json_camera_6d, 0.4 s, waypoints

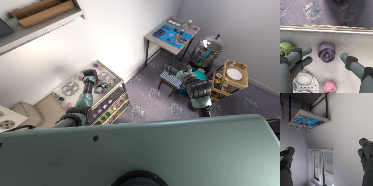R 237 -163 589, -7 -63 77, -100 7 -3, 126, tips 0 -75 146, 12 74 147, -12 74 147. L -346 -26 868, 0 44 90, -65 68 -33, 57, tips 0 38 146, 12 -37 146, -12 -37 146. Base. Camera 1658, 0 -43 -90
{"right": {"position": [0.237, -0.163, 0.589], "rotation": [0.032, 0.775, 0.632, -0.997, 0.066, -0.031], "gripper": 0.126, "thumb": [0.000, -0.075, 0.146], "index": [0.012, 0.074, 0.147], "middle": [-0.012, 0.074, 0.147]}, "left": {"position": [-0.346, -0.026, 0.868], "rotation": [0.756, 0.588, -0.288, -0.654, 0.678, -0.334], "gripper": 0.057, "thumb": [0.000, 0.038, 0.146], "index": [0.012, -0.037, 0.146], "middle": [-0.012, -0.037, 0.146]}, "base": [0.000, 0.000, 0.000]}

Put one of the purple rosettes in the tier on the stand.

{"right": {"position": [0.237, -0.163, 0.588], "rotation": [0.031, 0.774, 0.632, -0.997, 0.066, -0.031], "gripper": 0.126, "thumb": [0.000, -0.075, 0.146], "index": [0.012, 0.074, 0.147], "middle": [-0.012, 0.074, 0.147]}, "left": {"position": [-0.346, -0.019, 0.882], "rotation": [0.756, 0.588, -0.287, -0.655, 0.680, -0.329], "gripper": 0.057, "thumb": [0.000, 0.038, 0.146], "index": [0.012, -0.037, 0.146], "middle": [-0.012, -0.037, 0.146]}, "base": [0.000, 0.000, -0.001]}
